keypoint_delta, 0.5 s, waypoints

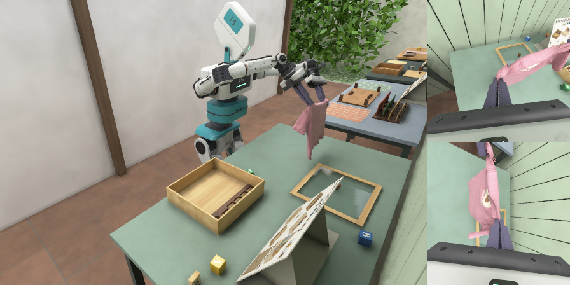R 469 437 1183, 61 75 -27, 48 -62 -63, 3. L 623 508 1365, 20 71 -68, -85 -22 -48, 4. Base. Camera 801, -1 48 88, 100 3 0

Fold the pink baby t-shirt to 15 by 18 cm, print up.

R499500501503497497499502503 L493513493506504504498500500 B500500500
